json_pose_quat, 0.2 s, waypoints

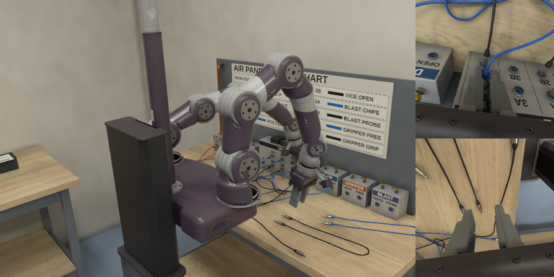R 328 -191 144, -2 26 -97, -100 -7 1, 32. L 640 41 99, 29 0 -96, 0 100 0, 12. Base. Camera -620 -929 802, 58 74 -34, 77 -63 -6
{"right": {"position": [0.328, -0.191, 0.144], "rotation": [0.087, -0.724, 0.677, 0.098], "gripper": 0.032}, "left": {"position": [0.640, 0.041, 0.099], "rotation": [0.144, 0.002, 0.990, 0.002], "gripper": 0.012}, "base": [0.000, 0.000, 0.000]}

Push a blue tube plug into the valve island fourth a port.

{"right": {"position": [0.338, -0.193, 0.141], "rotation": [0.086, -0.730, 0.671, 0.099]}, "left": {"position": [0.639, 0.041, 0.099], "rotation": [0.145, 0.001, 0.989, 0.003], "gripper": 0.032}}
